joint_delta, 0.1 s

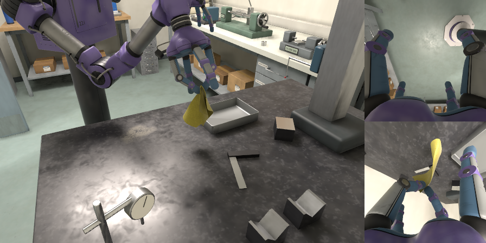R joints 43 -7 92 31 -140 5, 733 -279 217, 42 -25 -87, 73 67 16, 0, tips 0 -12 176, 123 0 175, 0 8 174, -116 0 177. L joints -8 131 121 -78 74 -85, 444 406 243, 0 0 -100, 0 -100 0, 195, tips 0 110 179, 110 0 179, 0 -110 179, -110 0 179. Camera 955 -931 528, -34 77 -53, 92 39 -2

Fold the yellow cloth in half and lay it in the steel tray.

R526462447460556480501t500507496i507500495m499491495r500500500 L501497500498501500500
